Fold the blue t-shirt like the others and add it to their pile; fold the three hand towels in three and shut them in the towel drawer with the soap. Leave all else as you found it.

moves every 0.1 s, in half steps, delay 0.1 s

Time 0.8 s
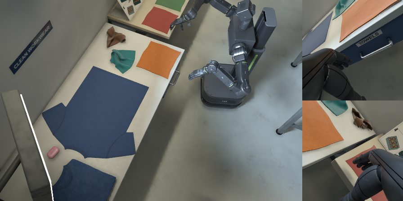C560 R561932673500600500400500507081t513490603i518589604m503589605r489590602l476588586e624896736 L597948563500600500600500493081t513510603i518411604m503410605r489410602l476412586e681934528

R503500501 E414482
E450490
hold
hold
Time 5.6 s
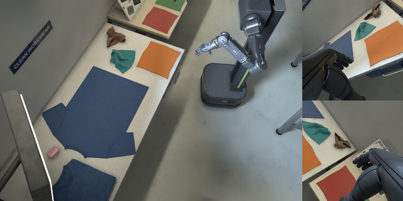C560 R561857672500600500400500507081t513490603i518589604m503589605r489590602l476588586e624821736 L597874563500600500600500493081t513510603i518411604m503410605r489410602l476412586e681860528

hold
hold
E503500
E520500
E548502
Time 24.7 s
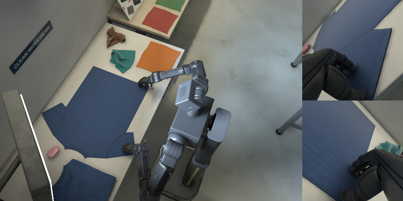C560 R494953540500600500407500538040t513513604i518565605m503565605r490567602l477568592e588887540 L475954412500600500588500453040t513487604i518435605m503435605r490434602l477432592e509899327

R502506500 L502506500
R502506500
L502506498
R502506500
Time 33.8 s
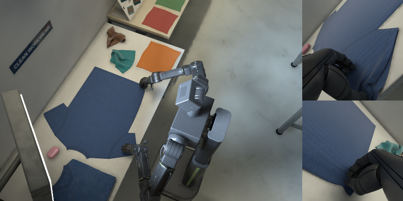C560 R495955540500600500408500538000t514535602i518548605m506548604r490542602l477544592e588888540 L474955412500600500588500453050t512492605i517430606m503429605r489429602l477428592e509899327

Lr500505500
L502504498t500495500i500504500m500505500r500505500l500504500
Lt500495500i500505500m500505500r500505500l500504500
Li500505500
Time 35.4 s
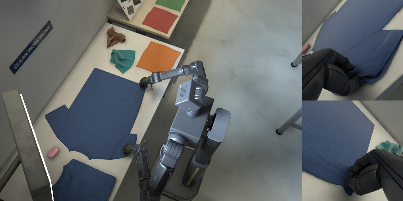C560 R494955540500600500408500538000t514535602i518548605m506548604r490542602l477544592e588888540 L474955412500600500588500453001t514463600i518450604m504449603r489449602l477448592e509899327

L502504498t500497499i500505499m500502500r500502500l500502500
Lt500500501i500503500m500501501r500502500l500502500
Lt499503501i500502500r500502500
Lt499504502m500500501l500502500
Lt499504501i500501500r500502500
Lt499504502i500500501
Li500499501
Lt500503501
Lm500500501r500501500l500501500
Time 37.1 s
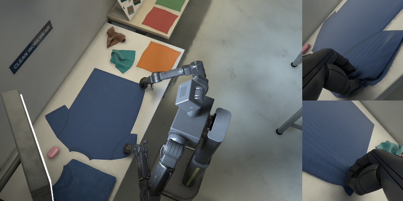C560 R495955540500600500408500538000t514535602i518548605m506548604r490542602l477544592e588888540 L474955412500600500588500453000t513465603i517453604m503452604r489455602l477453592e509899327

Li500509497m500504499
Lt502485494r500501500l500501500
Lt502486494
Lt501487495r500501500l500501500
Lt501490496i499507498
Lt501492497i499506498m500502499
Lt500493498i500505499m500502500r500501500
Ll500501500
Lt502486494i500509497m501504499
Lt502483493i499510496m501505498r500501500
Lt502483492
Li499510496m500505498
Lt502483492
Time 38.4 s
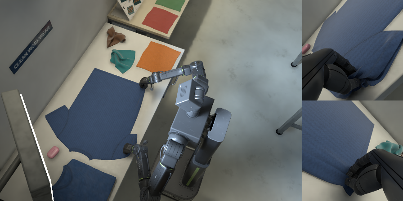C560 R495955540500600500408500538000t514535602i518548605m506548604r490542602l477544592e588888540 L474955412500600500588500453000t513466603i517453605m504454605r489458602l477456592e509899327

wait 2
R502498498t505536475i498477488 L502504498l500501500
R504494497t503531481i498481491m498490496 L504502499
R506490497t503527485i498483493m498491497 L507496497
R509486494t502524487i499484493m498492497l500499500 L511490496
R513484493t501523489i497485495r500499500 L513484493
R513484493t501522489i494488495l500498500 L511482494i500511496
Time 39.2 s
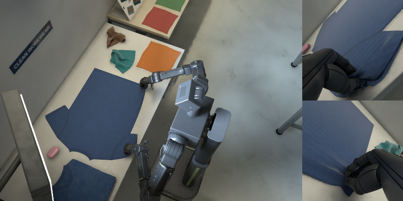C560 R495953540500600500408500538000t515535603i523546605m504548605r490542602l477544592e588887540 L475954412500600500588500453000t513465603i517453605m504454604r489458602l477457592e509899327

R511486496t501521490m500492497 L509484494
R508488499t502521490r500499500 L507488495502500498500
Rt502520491
R502494498i498488495
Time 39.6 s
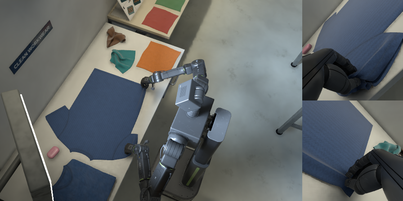C560 R497951539500600500408500538000t513534604i519547605m504547605r490541602l477542592e590885541 L476952411501600500588500453000t514465603i519453605m504455604r489458602l477457592e509898326

Rt502520491 L502498500500500500500
hold
Rt502519491
hold
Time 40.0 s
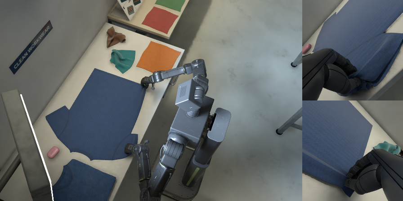C560 R497951539500600500408500538000t513534604i517547605m504547605r490541602l477542592e590885541 L476951411501600500588499453000t514465603i519453605m504455604r489458602l477457592e509897325

Rm500494497 B499500500
B492500500
B478500500
B463500500
B451500500
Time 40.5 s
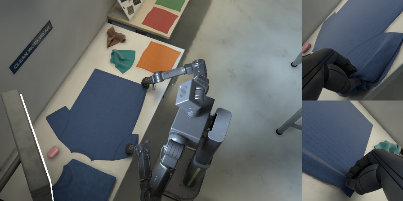C560 R499952538501600500408501538000t512534604i517547605m503547605r490541602l477542592e594885540 L479952410501600500588499453000t514465603i519453605m504455604r489458602l477457592e513897324

B444500500
B442500501
B445500501
B453500500
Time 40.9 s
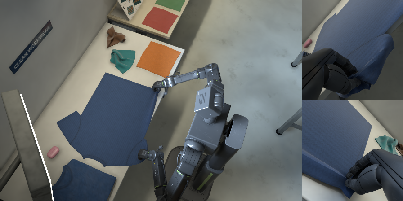C560 R522950529500600500407500538000t512534604i517547605m503547605r490541602l477542592e615885531 L502951401501600500588500453000t514465603i519453605m504455604r489458602l477457592e534897315

B465500500
B479500500
hold
hold
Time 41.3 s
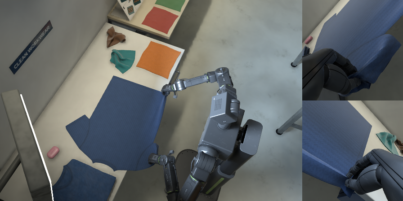C560 R537950522500600500407500538000t512534604i517547605m503547605r490541602l477542592e629885525 L517951395500600501588500453000t514465603i519453605m504455604r489458602l477457592e549897309

hold
hold
Rt503519492
hold
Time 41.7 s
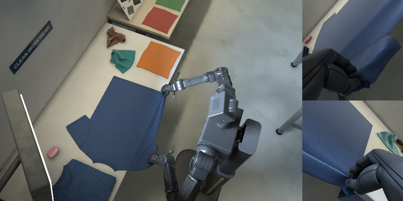C560 R536951523501600500407501538000t512534604i517547605m503547605r490541602l477542592e629885525 L515952395501600500588499453000t514465603i519453605m504455604r489458602l477457592e549897309

hold
hold
hold
hold
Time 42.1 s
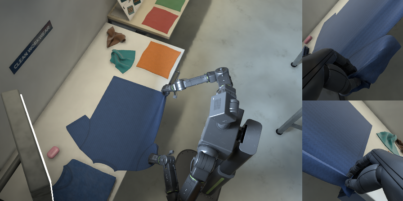C560 R536951523500600500407500538000t512534604i517547605m503547605r490541602l477542592e629885525 L516951395501600500588499453000t514465603i519453605m504455604r489458602l477457592e549897309

hold
hold
hold
R500498500 L500494498
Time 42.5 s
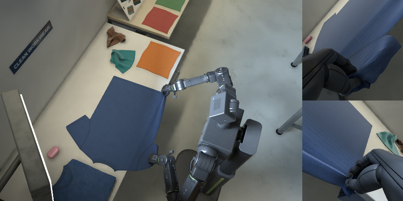C560 R536951523500600500407500538000t512534604i517547605m503547605r490541602l477542592e629885525 L516951395501600500588499453000t514465603i519453605m504455604r489458602l477457592e549897309

R500494500 L496486501
R498490500 L490470502
R494484501 L485458505
R492480501 L479448510
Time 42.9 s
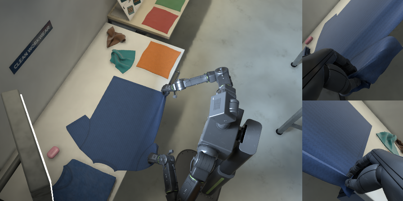C560 R536950523500600500407500538000t512534604i517547605m503547605r490541602l477542592e629885525 L515949395501600500588500453000t514465603i519453605m504455604r489458602l477457592e548897309

R491476504 L472442515
R489476504 L465438519
R488476502 L461436521
R486476503 L459438520
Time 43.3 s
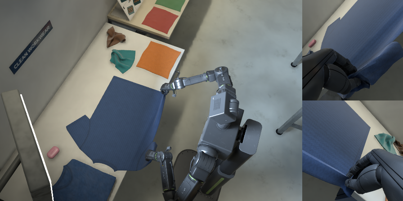C560 R534947524500600500407500538000t512534604i517547605m503547605r490541602l477542592e628884526 L510940398501600500588499453000t514465603i519453605m504455604r489458602l477457592e544896311

R486476503 L455438519
R485476505 L453440519500500502500e454486525
R483478505 L453440519e443472523
R481480508 L451442519e437458520
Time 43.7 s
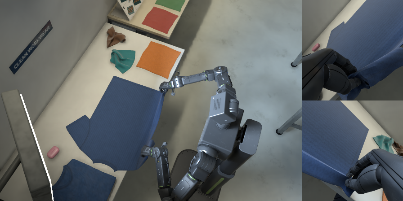C560 R531943524500600500407500538000t512534604i517547605m503547605r490541602l477542592e627884526 L503931401501600500588500453000t514465603i519453605m504455604r489458602l477457592e538895315

R479482508 L449446520e435450520
R478482510 L445452522e439452524
R478484510 L441458523e444456527
R476488511 L438466526e449460530
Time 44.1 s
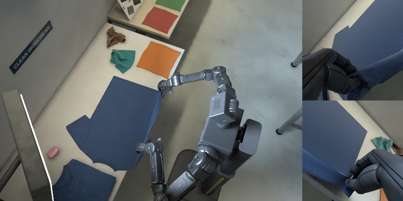C560 R528941526500600500407500538000t512534604i517547605m503547605r490541602l477542592e624884526 L494923405500600500588500453000t514465603i519453605m504455604r489458602l477457592e528889318

R474492511 L434472529e451464533
R470492514 L432476529e453460533
R470494516 L432480527m500504498e455458533
R472496513 L432486527e462468536
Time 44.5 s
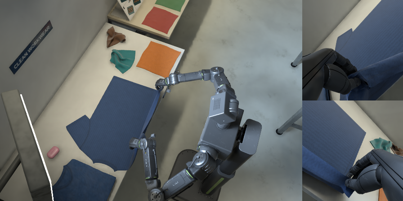C560 R523939528500600500407500538000t512534604i517547605m503547605r490541602l477542592e621885526 L484918409500600500588500453000t514465603i519453605m504455604r489458602l477457592e520883323

R476500511 L432494529
R476502511 L432504529
R475504509 L432512529
R478506510 L432520527
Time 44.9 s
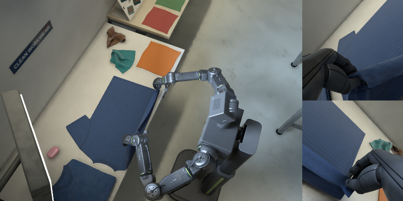C560 R519940530500600500407500538000t512534604i517547605m503547605r490541602l477542592e616887525 L473918414501600500588499453000t514465603i519453605m503455604r489458602l477457592e515879329

R477508508 L433524525
R477510508 L437530524
R478510510 L444532525
R479512508 L448540524
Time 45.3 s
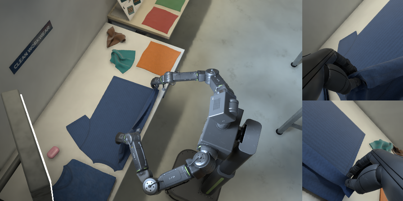C560 R515941532500600500407500538000t512534604i517547605m503547605r490541602l477542592e613888524 L462922418501600500588499453000t514465603i519453605m503455604r489458602l477457592e513880336

R481512508 L449546524
R483512505 L451552523
R483514507 L455556523
R485516507 L457560522
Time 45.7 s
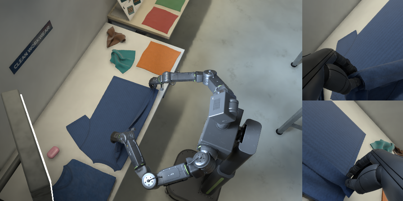C560 R512943533500600500407500538000t512534604i517547605m503547605r490541602l477542592e609890523 L454929422501600500588499453000t514465603i519453605m503455604r489458602l477457592e511883344

R485520507 L461564520
R487520507 L463566517
R486520503 L466568516
R488518502 L468564514
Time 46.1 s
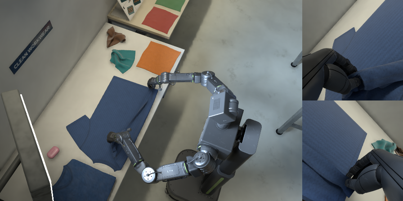C560 R509947535500600500407500538000t512534604i517547605m503547605r490541602l477542592e606891521 L447939426501600500588499453000t514465603i519453605m503455604r489458602l477457592e511885352

R488516502 L472558511
R492514501 L479546508
R496510503 L487532505
L494518501
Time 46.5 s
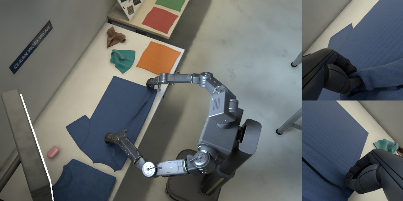C560 R507950535500600500407500538000t512534604i517547605m503547605r490541602l477542592e603893520 L442948428501600500588500453000t514465603i519453605m503455604r489458602l477457592e512887361

hold
hold
hold
hold
hold
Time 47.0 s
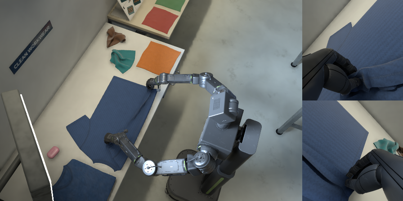C560 R507950535500600500407500538000t512534604i517547605m503547605r490541602l477542592e603893519 L441949428500600500588500453000t514465603i519453605m503455604r489458602l477457592e512888363

hold
R502502498 L504500497
R503506495 L504504497
R507510493 L506510497
R509514492 L507514497
R509512492 L509512496
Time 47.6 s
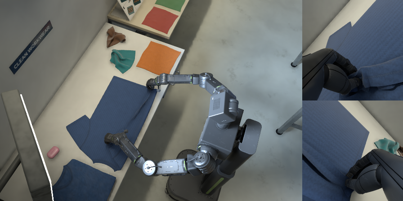C560 R507951535500600500407500538000t512534604i517547605m503547605r490541602l477542592e603893519 L442951428500600500588500453000t514465603i519453605m503455604r489458602l477457592e512888363

R507510495 L507510497
hold
R504502497 L504502497
hold
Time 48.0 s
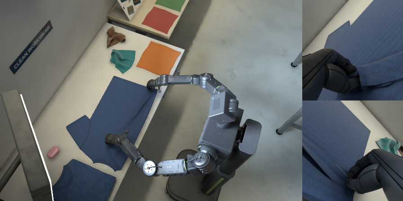C560 R508953534500600500407500538000t512534604i517547605m503547605r490541602l477542592e604894519 L442952428500600500588500453000t514465603i519453605m503455604r489458602l477457592e513889363

hold
hold
hold
L504498497
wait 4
R500500500t502518492i500488496 L500500498t501484493
R496500503t502509496i500495498m500499499r499505501l499505500 L496500501t500492497i498504498m500499500r500495501l499495501
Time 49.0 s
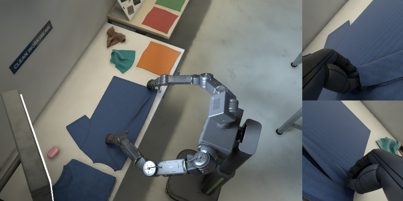C560 R508953534500600500407500538000t512534604i517547605m503547605r490541602l477542592e604894519 L443952428500600500588500453000t514465603i519453605m503455604r489458602l477457592e513889363

R489500506t500494500i500506500m500508500r500511500l499511501 L491502504t499507501i499494500m500490501r500487501l499486501
R483500509t500485501i500513500m500513500r500518500l499519500 L485502507t499516501i499487500m500485501r500483500l500484500
R476500511t500483501i500514500m500513500r500515500l500515499 L478504512t500518501i500487500m500487500r500488499
R474498511t500484500m500507500r500510500 L472502515498500500500m500493500r500492499l501494499
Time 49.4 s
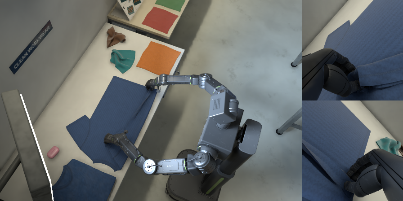C560 R507953535500600500407500538011t513530604i518552605m503554605r489551602l476553593e602894518 L441953428500600500588500453011t513470604i518447605m503446605r489447603l476445593e513889365

R472498511t500489500i500503500l501504499 L471502518t500505500i500497500l501495499
R472498511t500492499 L467500520
R472500511t500496500 L469498518l500498500
R473500509t499500500 L480498512e513452615
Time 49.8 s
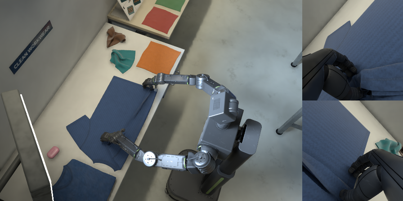C560 R502953538500600500407500538036t513512604i518561606m503561605r489561603l477563591e597894517 L435953431501600500588499453031t513483604i518439605m503439605r489439602l477437591e512886376

R481500506t499502500 L495498505t500499501e513464579
Rt500501500i500498500r500499500l500499500
Rt501511499i500494499m500498500r500494500l500494500
Rt501519497i499490498m500495499
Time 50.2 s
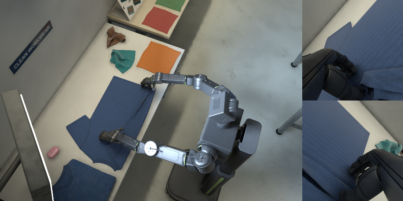C560 R499954539500600500407501538036t512512604i518560606m503561605r489561603l477562591e593893515 L433954433500600500588499453031t512483605i518439605m503439605r489439602l477437592e514880389

Rt502523495i499489497m500494498r500495500l500495500 Lt500499500
Rt501514497i500493498m500495499r500495500l500495500
Rt500503500i500498500m500497500r500495500l500495500 Lt500499499
Rt499496502m500498501r500495500l500495500
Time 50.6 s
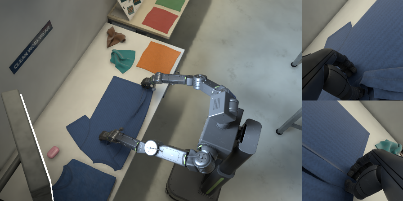C560 R499954539500600500407500538008t514532601i517550603m503554604r489553603l477555591e592893515 L433954433500600499588500453031t512483605i518439605m503439605r489439602l477437592e514879390

Rt499495502i500500501r500496500l500496500 Lt500498499
Rt499495502m500498501r500497500l500497500
Rr500497500l500497500
hold
